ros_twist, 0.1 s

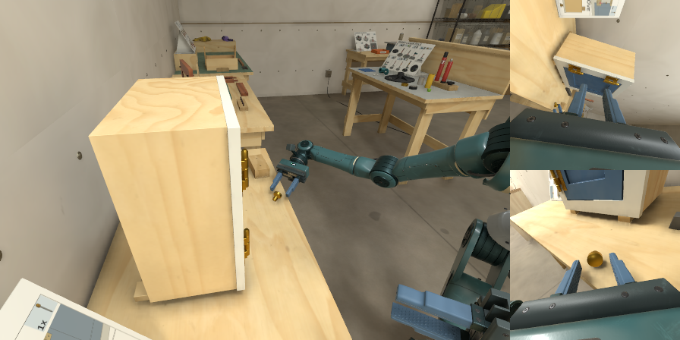R 102 -741 24, 93 2 -36, 3 -100 0, 52. L 486 -342 243, 8 -99 -10, 5 -10 99, 30. Base. Camera 753 -391 570, -69 -49 -53, -58 82 0

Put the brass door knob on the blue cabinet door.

right_twist: {linear: {x: 0.023, y: 0.002, z: -0.006}, angular: {x: 0.00, y: 0.00, z: 0.00}}
right_gripper: {position: 0.052}
left_twist: {linear: {x: 0.000, y: 0.000, z: 0.000}, angular: {x: 0.00, y: 0.00, z: 0.00}}
left_gripper: {position: 0.030}
cmd_vel: {linear: {x: 0.000, y: 0.000}, angular: {z: 0.00}}
